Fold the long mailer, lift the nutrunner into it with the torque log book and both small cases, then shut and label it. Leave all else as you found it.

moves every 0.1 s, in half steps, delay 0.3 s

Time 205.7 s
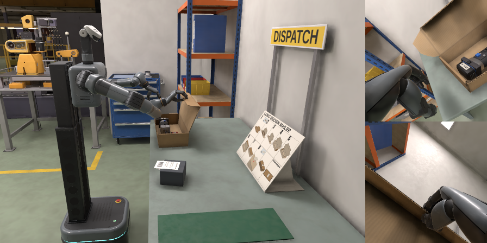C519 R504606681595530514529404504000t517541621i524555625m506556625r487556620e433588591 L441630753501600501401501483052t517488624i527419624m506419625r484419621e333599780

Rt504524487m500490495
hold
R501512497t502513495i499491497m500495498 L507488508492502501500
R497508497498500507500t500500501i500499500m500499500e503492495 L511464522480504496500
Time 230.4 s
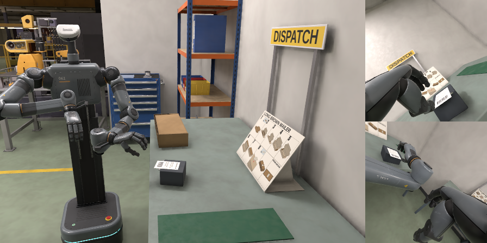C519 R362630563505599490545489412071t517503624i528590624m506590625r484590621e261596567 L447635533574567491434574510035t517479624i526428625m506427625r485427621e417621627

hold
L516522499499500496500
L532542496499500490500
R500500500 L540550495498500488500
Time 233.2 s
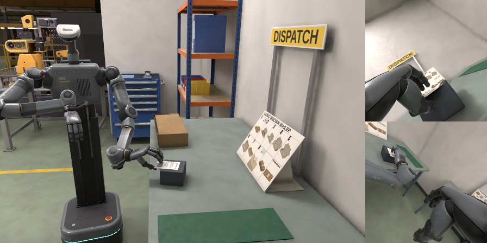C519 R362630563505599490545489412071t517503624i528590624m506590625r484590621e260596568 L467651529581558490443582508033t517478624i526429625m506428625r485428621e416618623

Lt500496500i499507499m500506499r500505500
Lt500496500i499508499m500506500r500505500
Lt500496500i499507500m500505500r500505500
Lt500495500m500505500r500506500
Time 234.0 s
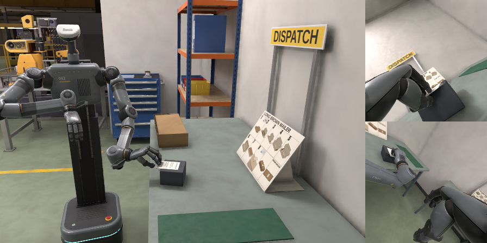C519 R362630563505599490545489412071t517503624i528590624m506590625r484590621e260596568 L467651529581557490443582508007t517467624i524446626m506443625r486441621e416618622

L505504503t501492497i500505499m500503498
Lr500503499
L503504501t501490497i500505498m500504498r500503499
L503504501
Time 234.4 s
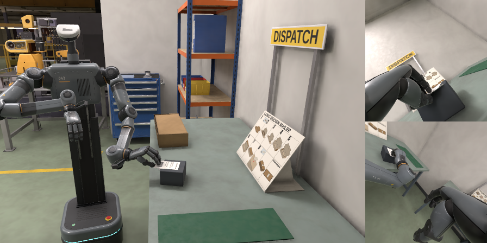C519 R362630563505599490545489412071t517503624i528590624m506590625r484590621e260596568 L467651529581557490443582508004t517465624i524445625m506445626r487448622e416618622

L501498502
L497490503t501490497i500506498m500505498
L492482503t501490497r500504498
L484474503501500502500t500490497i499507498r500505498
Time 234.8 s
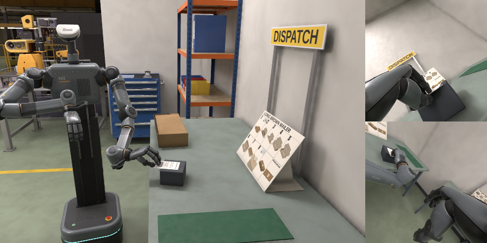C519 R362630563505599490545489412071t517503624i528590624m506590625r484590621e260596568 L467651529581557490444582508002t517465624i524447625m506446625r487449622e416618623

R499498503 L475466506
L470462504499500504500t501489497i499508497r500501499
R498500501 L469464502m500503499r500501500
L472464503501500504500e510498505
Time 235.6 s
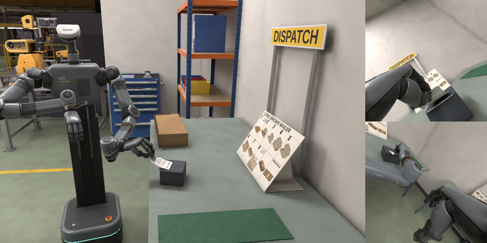C519 R362630563505599490545489412071t517503624i528590624m506590625r484590621e260596568 L459639531579560490440580509000t517461623i524449625m506448625r487454620e419619626

L464436506
L463436504501498504500
L473450503
L488476502
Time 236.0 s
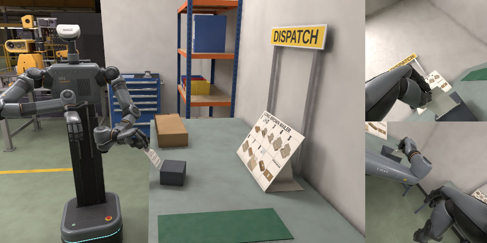C519 R362630563505599490545489412071t517503624i528590624m506590625r484590621e260596568 L451627532577563490438578510000t517461623i524449625m506448625r488454620e420618627

R502500499
hold
hold
hold
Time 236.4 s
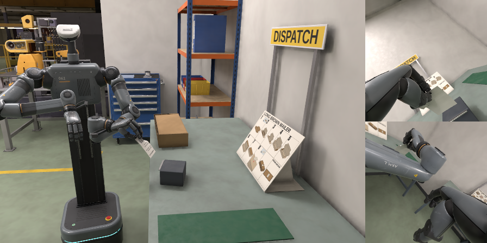C519 R362630563505599490545489412071t517503624i528590624m506590625r484590621e260596568 L446617533576565491436576510000t517461623i524449625m506448625r488454620e419617625

hold
hold
L497500499
hold
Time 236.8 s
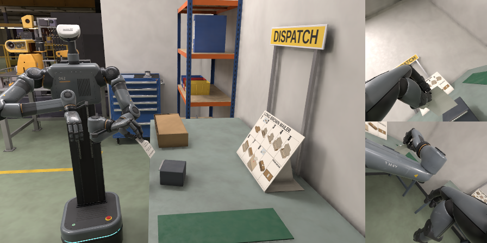C519 R362630563505599490545489412071t517503624i528590624m506590625r484590621e261596567 L446617533576564491436576510000t517461623i524449625m506448625r488454620e419617625

hold
hold
L513486494500506500500
L522476489500510500500
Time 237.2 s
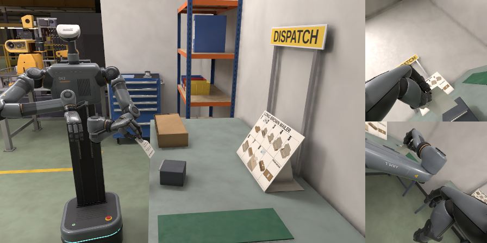C519 R362630563505599490545489412071t517503624i528590624m506590625r484590621e261596567 L445617532576564491436576510000t517461623i524449625m506448625r488454620e419617625

L516482492
hold
R498500501
L500500500
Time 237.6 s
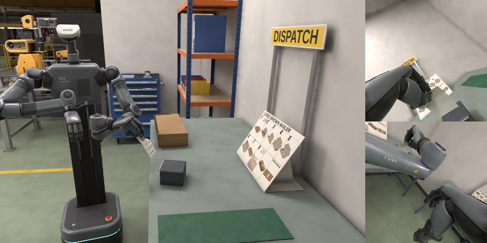C519 R362630563505599490545489412071t517503624i528590624m506590625r484590621e260596567 L448614531575564488437576512000t517461623i524449624m506448625r488454620e421616625

hold
Lt501491497i499508497
L503500503
L503500503
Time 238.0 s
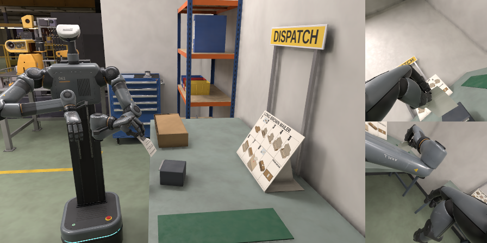C519 R362630563505599490545489412071t517503624i528590624m506590625r484590621e260596568 L448614530575564487437577512000t517461623i524449624m506448625r488454620e422616625

hold
L500500500
hold
hold
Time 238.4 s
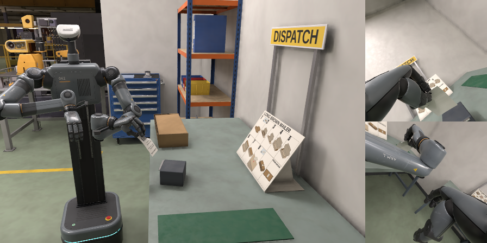C519 R362630563505599490545489412071t517503624i528590624m506590625r484590621e260596568 L449614531575564487437576512000t517461623i524449625m506448625r488454620e422616625

L501500502 B497500502
B489500511
B478500523
R501496508 L501494508 B467499537
L502494512 B458498547
B449497556
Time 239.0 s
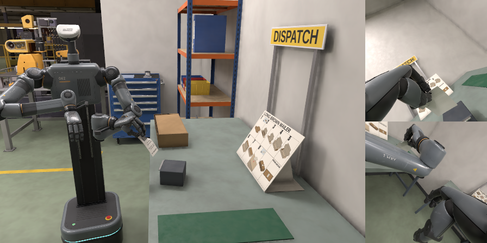C519 R362631564505599491546490412071t517503624i528590624m506590625r484590621e261596569 L450615533576564488437576512000t517461623i524449625m506448625r488454620e422616629

R501498504 B442497560
L497496503i499509496m500503499 B438496564
B436496567
B436496567
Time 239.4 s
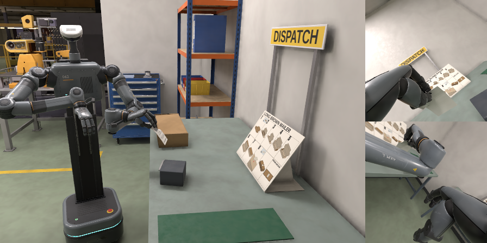C519 R370630588506599491558490419071t517503624i528590624m506590625r484590621e269596577 L462614569576565499436576503000t517461623i524449625m506448625r488454620e420616659

B439496563
B443497560
B448497553
B456498544
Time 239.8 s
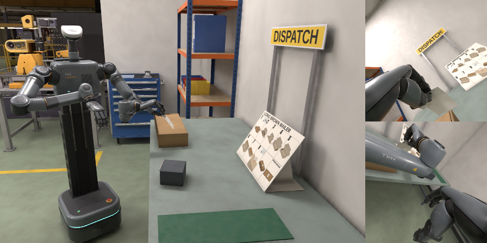C519 R375630625508599492573489433071t517503624i528590624m506590625r484590621e278596593 L467614626575564514436576489000t516461623i524450624m506447625r488454620e409616704

B466498534
L502502493 B477499523
R502502493 B489499510
L503504489
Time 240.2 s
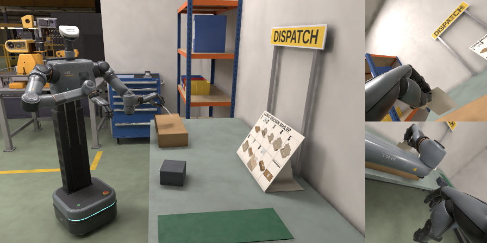C519 R372630655509599494584489446071t517503624i528590624m506590625r484590621e283596607 L463614672572564527439577479000t516461623i524450624m506447625r488454620e393616739

hold
L501502497
R499500503
hold
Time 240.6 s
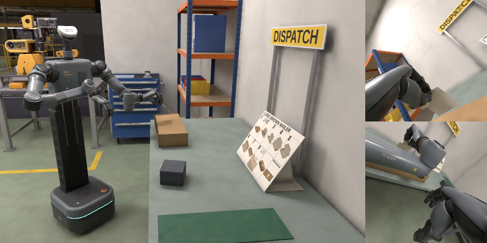C519 R370630663509599494586489450071t517503624i528590624m506590625r484590621e282596611 L461614683570564530440576476000t516462623i524450624m506447625r488454620e387616747

hold
hold
hold
hold
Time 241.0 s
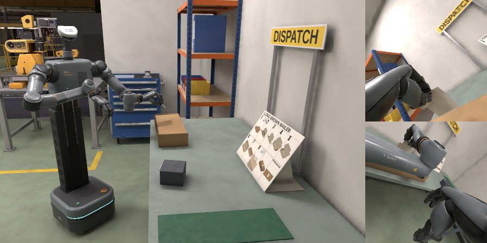C519 R370630662509599494586489450071t517503624i528590624m506590625r484590621e282596611 L461614682570564530440577476000t516462623i524450624m506447625r488454620e387616747

L499502498500504500500
L505512477500526500500
L509522457500544500500
L506518468500532500500
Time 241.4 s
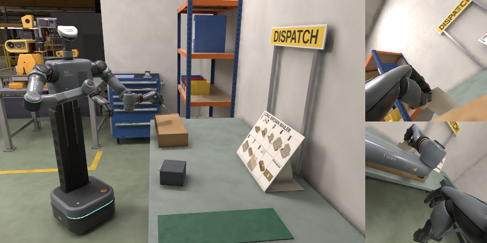C519 R371630662509599494586489450071t517503624i528590624m506590625r484590621e283596611 L461614682570564530440576476000t516462623i524450624m506447625r488454620e387616747

L501506489499512498500
hold
L500500500500502500500
hold
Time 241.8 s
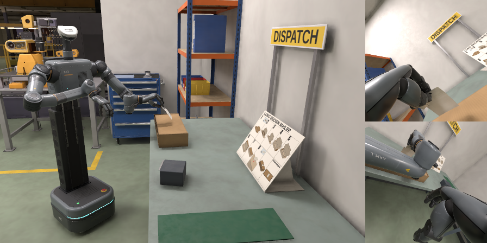C519 R371630662509599494586489450071t517503624i528590624m506590625r484590621e283596611 L463617676575564515436577490000t516462623i524450624m506447625r488454620e387617753

hold
hold
hold
L499498498
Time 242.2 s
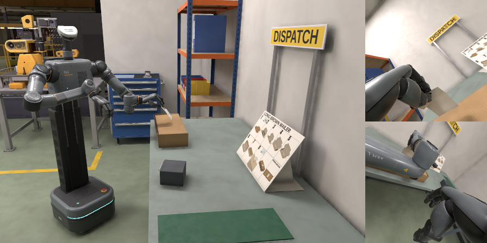C519 R370630662509599494586489450071t517503624i528590624m506590625r484590621e283596611 L463617675576564513437577491000t516462623i524450624m506447625r488454620e387617753

hold
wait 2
L519518500
L540538499
L542544499
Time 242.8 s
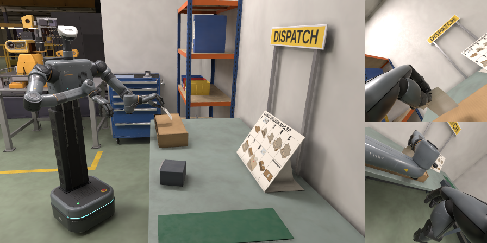C519 R370630662509599494586489450071t517503624i528590624m506590625r484590621e283596611 L463617675576564513437577491000t516462623i524450624m506447625r488454620e387617753

L534542499
L514538497
L495534497
L482532497
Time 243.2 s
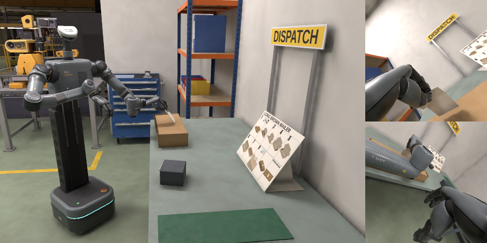C519 R371630662509599494586489450071t517503624i528590624m506590625r484590621e283596611 L469624675576564513437577491000t516462623i524450624m506447625r488454620e388617752

L478532497499500503500
L480532496
L482530497499500503500e494506500
L484528497499500504500e496504499
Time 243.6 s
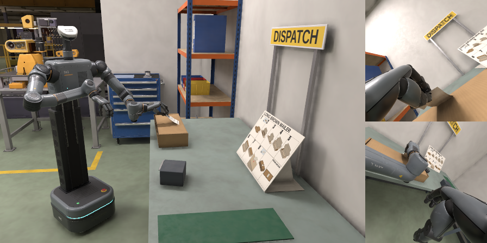C519 R370630662509599494586489450071t517503624i528590624m506590625r484590621e283596611 L470632674576564513437577491000t516462623i524450624m506447625r488454620e386618751

L487526498
L491518499
L496506499501500502500
hold
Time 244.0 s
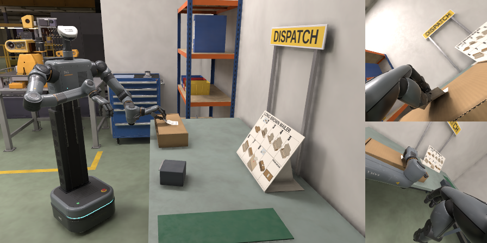C519 R371630662509599494586489450071t517503624i528590624m506590625r484590621e283596611 L466639674574566513435575490000t516462623i524450624m506447625r488454620e384620750

hold
L509498503497500516500t501493498i500506498m500502499r500501499
L518494504494500532500t500498499i500502499m500501499
L523494505493500536500t500501500i500499500m500499500r500500499
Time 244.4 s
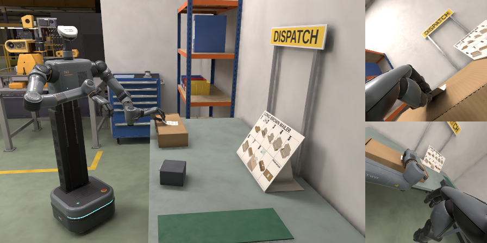C519 R371630662509599494586489450071t517503624i528590624m506590625r484590621e283596611 L464641674573567513434575490000t516462623i524450624m506447625r487453621e384620750

L523496505495500535500t500501500i500498500m500498500r500498500
L525496504496500537500t500502500i500498500m500497500r500497501
L524496503494500538500t500502500i500497500m500497500r500497501
L522500501493500536500t500506500i501492500m500493500r499493501
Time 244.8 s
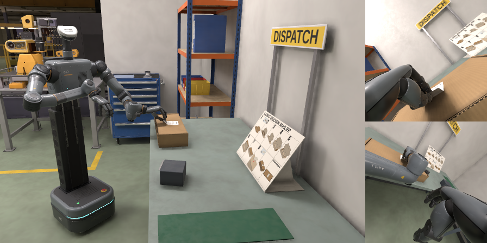C519 R370630662509599494586489450071t517503624i528590624m506590625r484590621e283596611 L467640674560580510421561488000t516463623i524450624m506447625r487453620e384620750

L522502503493500536500t501513500i501486501m500488500r498481502
L525506504495500535500t501520499i502483500m500488499r498476501
L523506505495500535500t501525499i502482501m500487500r498478500
L516506503496500531500t501527497i502482500m500485500r499488499
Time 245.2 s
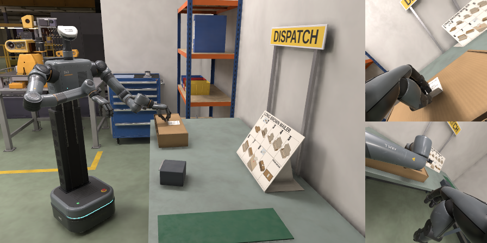C519 R370630662509599494586489450071t517503624i528590624m506590625r484590621e283596611 L471641675535594506407535486004t516466623i524446624m506443625r487449621e386617746

L511506501496500525500t501528496i502482500m500484500r499488499
L506508494495500523500t501525496i502484499m500483500r499486500
L504506488497500522500t500509500i501490500m500487500r499486499
L504504488499500515500t499494503
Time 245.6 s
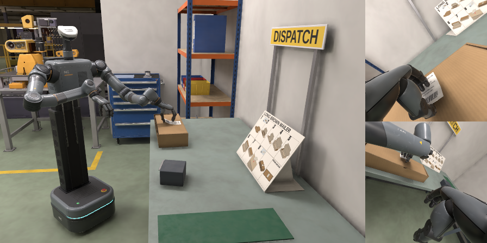C519 R371630662509599494586489450071t517503624i528590624m506590625r484590621e283596611 L475642675509600502402509485049t517491623i526424625m506426625r485423622e390612740

L501502491498498507500t499489503m500496500
L490504495t499491502r500499500
L478504497499500503500t500495501m500498500
L469504496t500497501
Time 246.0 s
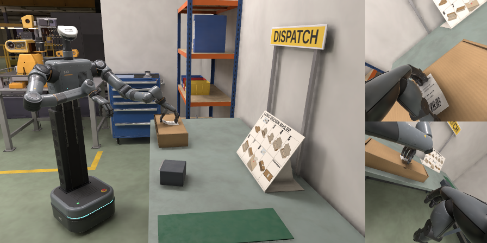C519 R370630662509599494586489450071t517503624i528590624m506590625r484590621e283596611 L476644673493600500401493485084t518509621i528408625m506410624r483408621e392606734

L464504493499500504500
L465504495e493514511
L465504495501500504500m500502501
L465504497499500504500
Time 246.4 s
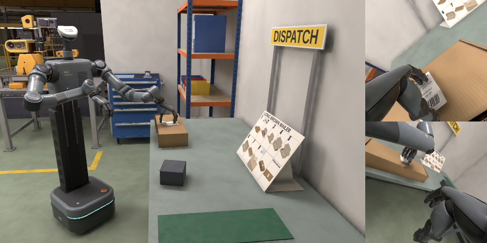C519 R371630662509599494586489450071t517503624i528590624m506590625r484590621e283596611 L472644672492600499402492485077t517500623i528408625m506406624r483407621e390608735

L465504495499500504500m500503501
L465504495499500504500
L465504495499500504500
L468500494499500504500
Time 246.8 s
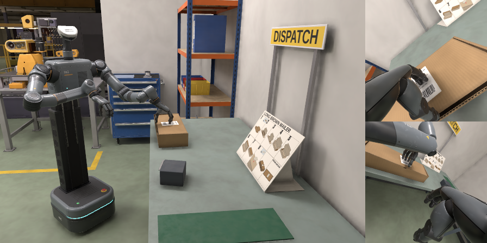C519 R371630662509599494586489450071t517503624i528590624m506590625r484590621e283596611 L464643671490599499402490485076t517499624i528408625m506406624r483407621e388611737

L471490495m500502500
L476474497502500499500
L478456497501500491500m500499500
L469442496504500475500
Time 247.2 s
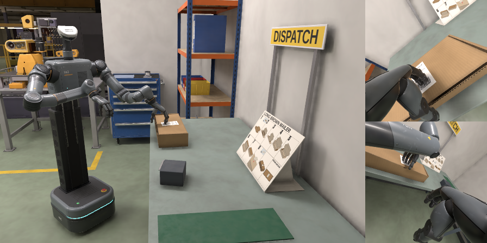C519 R370630662509599494586489450071t517503624i528590624m506590625r484590621e283596611 L457643669488599498402487485074t517499624i528408625m506408625r483407621e386614738

L460434494508500461500
L453430492508500453500
L455434492508500453500
L471462495505500471500e506500511
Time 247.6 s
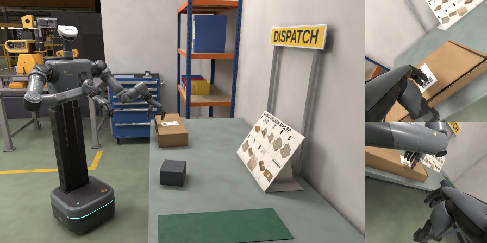C519 R371630662509599494586489450071t517503624i528590624m506590625r484590621e283596611 L451635669497600500401497485074t517499624i528408625m506408625r483407621e384616739

L491488499
hold
hold
hold
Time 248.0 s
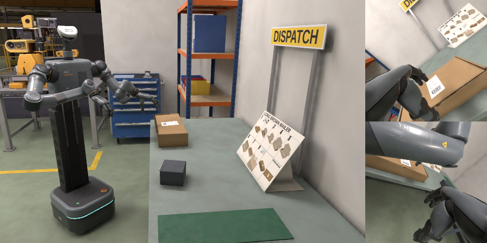C519 R370630662509599494586489450071t517503624i528590624m506590625r484590621e283596611 L443622667527596505405527486075t517499624i528408625m506408625r483407621e384618742

hold
L498500501
hold
hold
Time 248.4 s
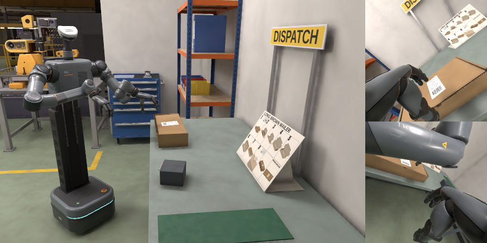C519 R371630662509599494586489450071t517503624i528590624m506590625r484590621e283596611 L444622668527596505405527486075t517499624i528408625m506408625r483407621e384618742

hold
hold
hold
hold
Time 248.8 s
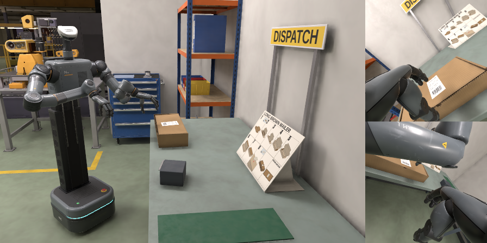C519 R371630662509599494586489450071t517503624i528590624m506590625r484590621e283596611 L443622668527596505405527486075t517499624i528408625m506408625r483407621e384618742

hold
hold
hold
hold
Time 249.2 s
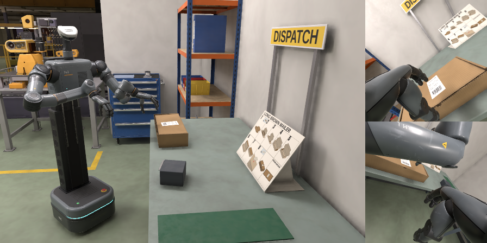C519 R371630662509599494586489450071t517503624i528590624m506590625r484590621e283596611 L443622668527596505405527486075t517499624i528408625m506408625r483407621e384618742

done
